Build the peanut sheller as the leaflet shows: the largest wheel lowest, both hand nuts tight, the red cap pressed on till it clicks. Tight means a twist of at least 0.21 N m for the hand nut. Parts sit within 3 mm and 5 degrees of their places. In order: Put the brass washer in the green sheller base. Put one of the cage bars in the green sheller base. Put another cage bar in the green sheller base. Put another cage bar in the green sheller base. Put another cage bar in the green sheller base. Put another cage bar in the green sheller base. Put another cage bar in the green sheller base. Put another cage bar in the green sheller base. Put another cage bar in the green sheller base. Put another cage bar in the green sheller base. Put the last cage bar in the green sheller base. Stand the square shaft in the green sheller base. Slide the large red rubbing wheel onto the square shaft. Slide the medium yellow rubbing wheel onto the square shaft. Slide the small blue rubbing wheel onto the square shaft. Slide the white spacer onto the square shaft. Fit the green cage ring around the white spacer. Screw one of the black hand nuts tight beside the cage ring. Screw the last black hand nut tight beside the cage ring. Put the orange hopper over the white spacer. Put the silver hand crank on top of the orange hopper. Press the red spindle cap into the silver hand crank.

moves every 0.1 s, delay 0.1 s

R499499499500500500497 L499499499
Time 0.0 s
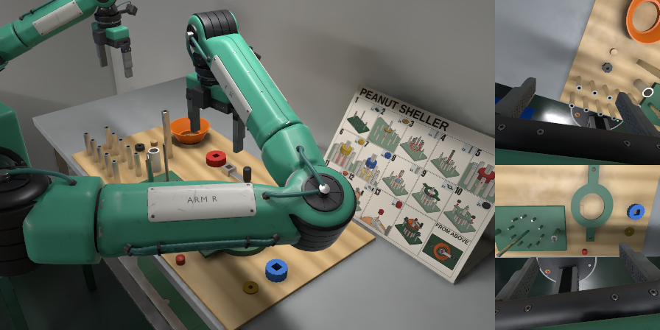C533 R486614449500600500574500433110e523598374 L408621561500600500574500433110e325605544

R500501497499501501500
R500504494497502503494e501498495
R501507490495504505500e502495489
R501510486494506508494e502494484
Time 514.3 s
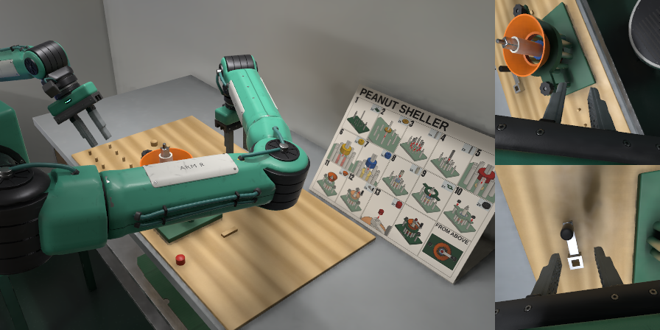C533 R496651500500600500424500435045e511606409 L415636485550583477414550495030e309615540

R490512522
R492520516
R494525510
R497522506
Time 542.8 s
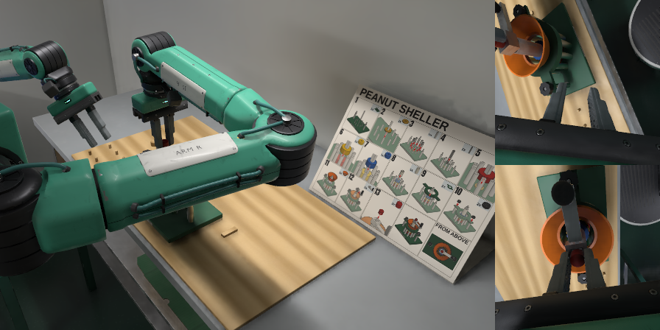C533 R454632475500600501424501436019e514592405 L415636485550583477414551495030e309615540

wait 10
R500509498
hold
R501508498
hold
R501507498
hold
hold
R501506499
R501505499
hold
R501504499
hold
hold
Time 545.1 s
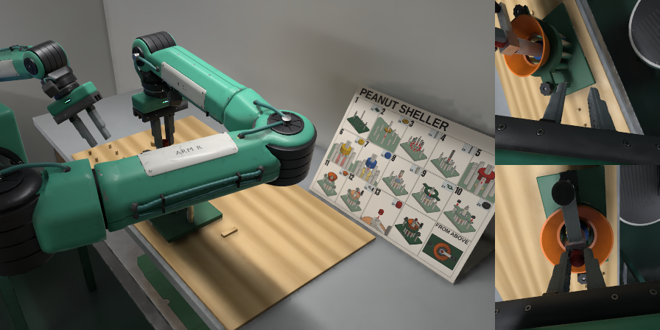C533 R454632475500600500424500435019e514592405 L415636485550583477414551495030e309615540

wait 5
R501503499
R500503499
hold
R500502498
hold
hold
R500501498
hold
R500500498
hold
R500499498
hold
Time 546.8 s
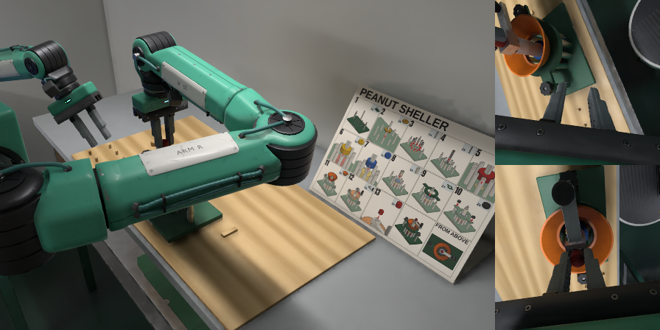C533 R454632475500600500424500435019e514592405 L415636485550583477414550495030e309615540

R500498498
hold
hold
R500498497
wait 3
R500498498500500499515
R500499498
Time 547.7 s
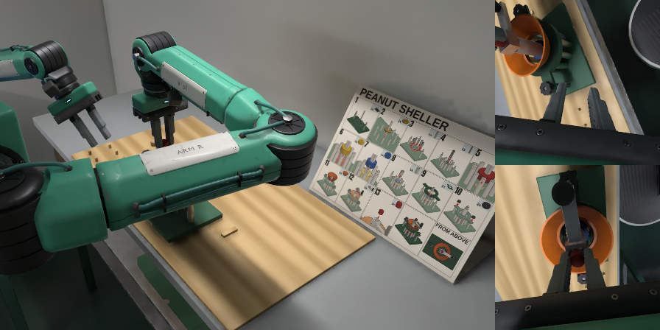C533 R454632475500600500424500436019e514592405 L415636485550583477414550495030e309615540

hold
R500498498500500500503
R500492499
R500484499500500500506
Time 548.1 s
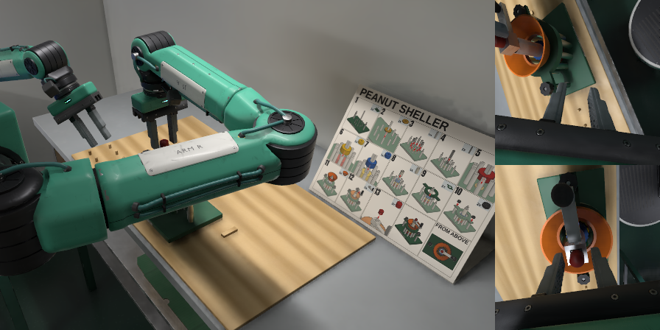C533 R455631474500600500424500436037e514591405 L415636485550583477414550495030e309615540

R500474498e499474499
R502467497500500500506e500467495
R507470493
R513479488500500500506
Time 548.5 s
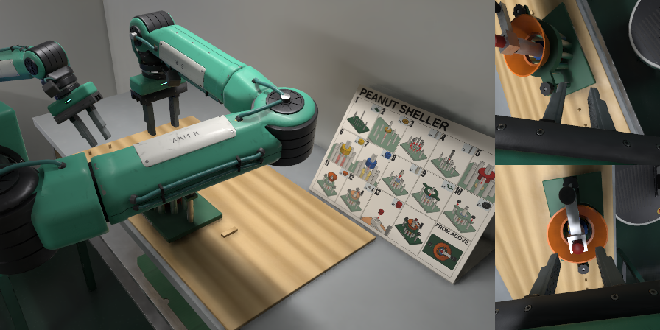C533 R455620474500600500424500436049e514582404 L415636485550583477414550495030e309615540

R520488480
R525496474500500500506e513499468
R526499472e513492461
R526499473500500500506e511490460
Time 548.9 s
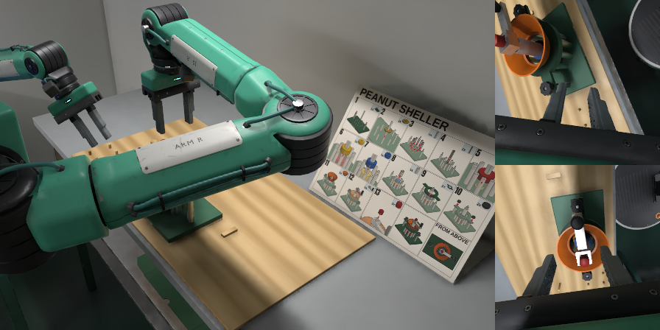C533 R464616465500600500424500435061e518579394 L415636485550583477414550495030e309615540

R526499473500500500500
R527500473500500500504
R527500473
R528499473
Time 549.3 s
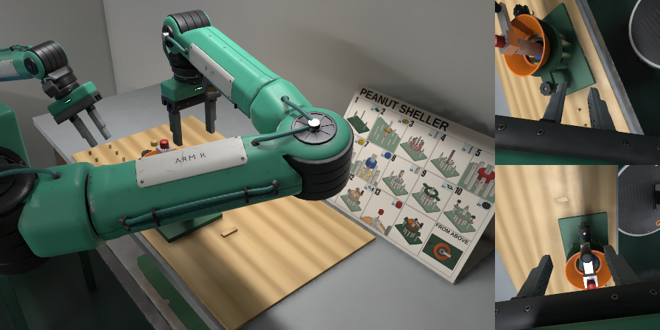C533 R476616454500600500424500435071e522578377 L415636485550583477414550495030e309615540

R527500474
R526501474500500500503
R527502475e501505465
R528504475
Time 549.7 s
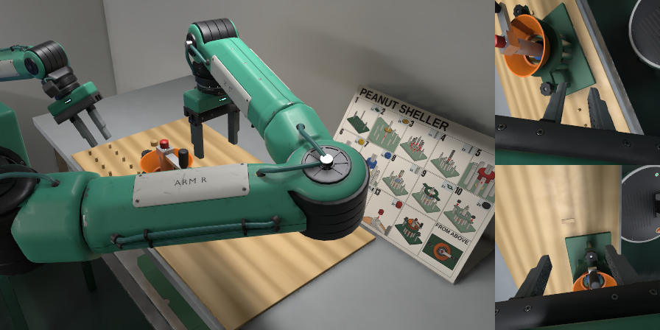C533 R487616443500600501424500435074e524581361 L415636485550583477414550495030e309615540

R528504474
R527503474500500500504
R526501475
R526501475
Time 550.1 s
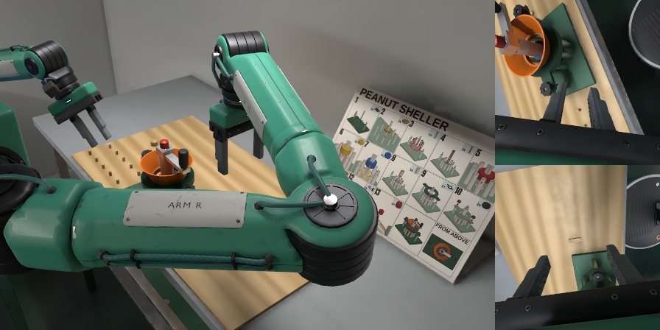C533 R500618432500600501424500435078e523584346 L416636485550583477414550495030e309615540

R526502474499500499500
R525504474
R520503479
R514501485500500500505
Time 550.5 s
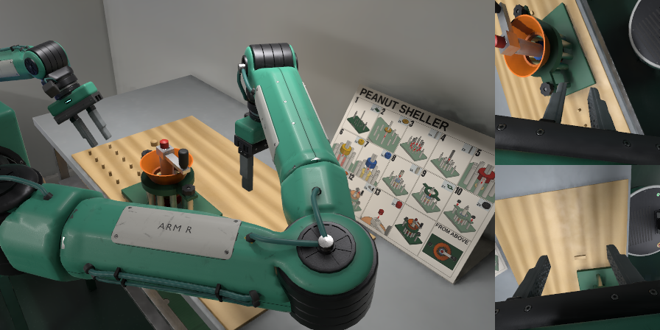C533 R511619421500600500424500435078e520586333 L416636485550583477414550495030e309615540

R507500492
hold
R499499499500500499497
hold
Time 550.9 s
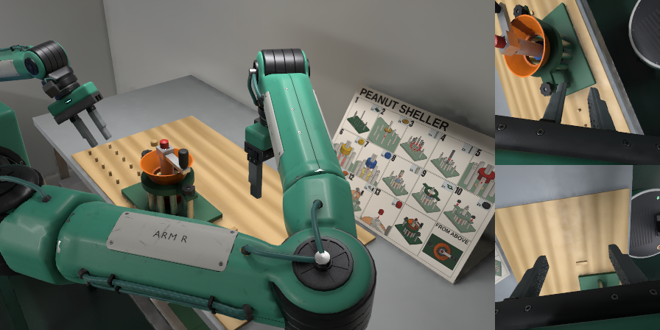C533 R514620418500600500424500435080e519587328 L416636485550583477414550495030e309615540

hold
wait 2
R498499500
R498499501
hold
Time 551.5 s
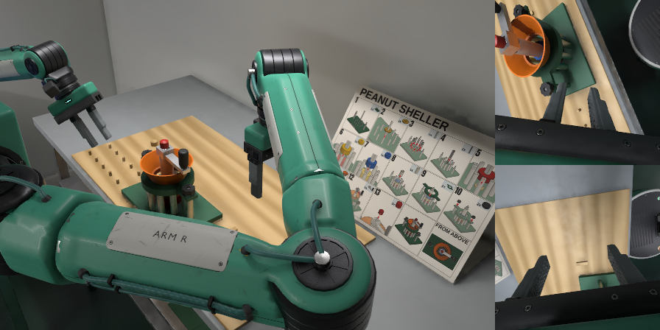C533 R514620418501600500424501435080e519587328 L416636485550583477414550495030e309615540

hold
hold
hold
hold
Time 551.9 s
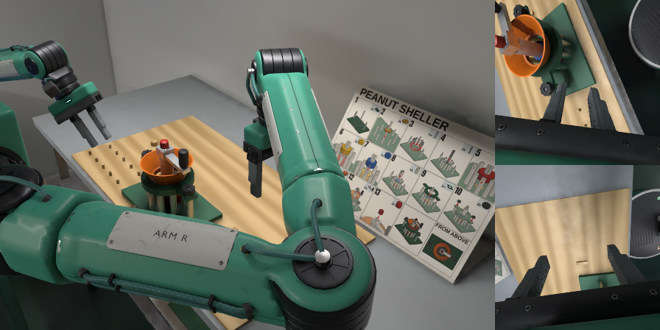C533 R514620419501600500424501435080e519587328 L416636485550583477414550495030e309615540

hold
hold
hold
hold
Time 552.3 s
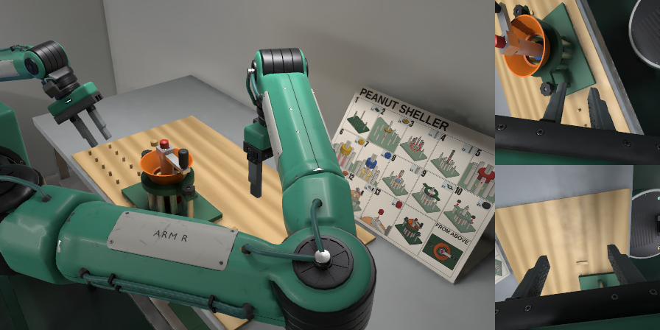C533 R514620419501600500424501435080e519587328 L416636485550583477414550495030e309615540

done
